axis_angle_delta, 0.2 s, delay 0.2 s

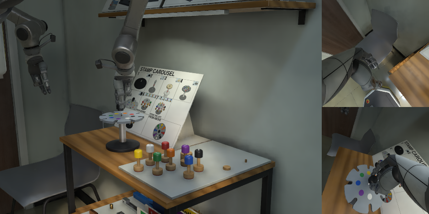R 542 43 962, 0 0 -100, 51 86 0, 19, tips 16 33 134, 27 69 135, 7 67 135, -11 46 60. L 392 374 1000, 9 -50 -86, -20 -86 47, 49, tips 13 -18 134, 26 -84 136, 7 -84 136, -11 -43 72. Base. Camera -112 -1048 1238, 59 77 -22, 79 -61 -1

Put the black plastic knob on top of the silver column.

right position: 0.2 -0.1 -0.1; rotation: 0.07 0.48 -0.87 0.1; gripper: 0.4; thumb: 0.1 1.8 -0.6; index: -0.2 -1.2 -0.4; middle: 0.0 -0.5 -0.2; ring: 0.0 -0.1 0.1
left position: 0.0 0.1 0.0; gripper: 4.9; thumb: 0.0 0.0 0.0; index: 0.1 0.0 0.0; middle: 0.0 0.0 0.0; ring: 0.0 0.0 0.0
base: 0.0 0.0 0.0
